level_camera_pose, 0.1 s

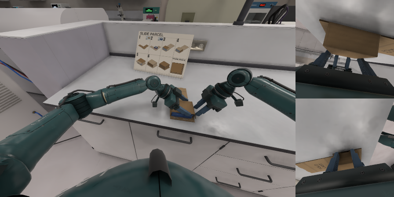R 248 374 321, -37 93 7, -17 0 -99, 36. L 190 357 331, 82 56 -14, 17 0 99, 83. Base. Camera 1302, 0 68 74, 100 0 0
R562593330463593507483500401036 L547589333582556486517500599083 B500500500

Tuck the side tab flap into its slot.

R561594330463593506483500401036 L548589333582556486517500599079
